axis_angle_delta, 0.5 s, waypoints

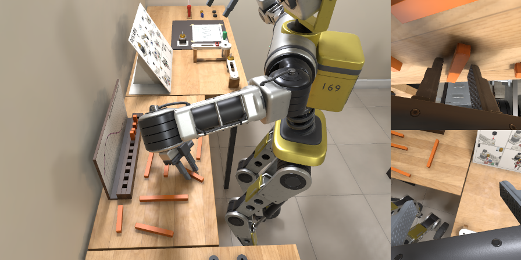R 335 -279 377, 41 41 -82, 71 -70 1, 110. L 284 227 17, -54 17 -82, -30 -95 0, 34. Base. Camera 101 781 769, 21 -69 -69, -96 -29 0

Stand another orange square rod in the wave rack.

left position: 0.0 0.0 0.0; rotation: 0.00 0.00 1.00 0.5; gripper: 0.0
base: 0.0 0.0 0.0
